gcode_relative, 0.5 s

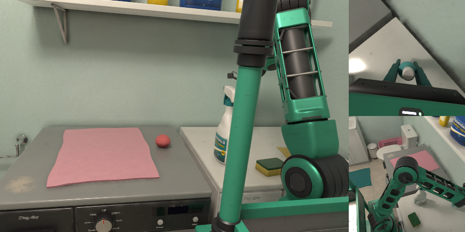R 857 -90 920, 26 22 -94, 65 -76 0, 46. Camera -219 408 1266, 94 -21 -28, -20 -98 7

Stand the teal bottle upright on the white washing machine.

G91 G1 X0.6 Y-5.6 Z-9.8 A0.0 B0.0 C0.0 S39.8
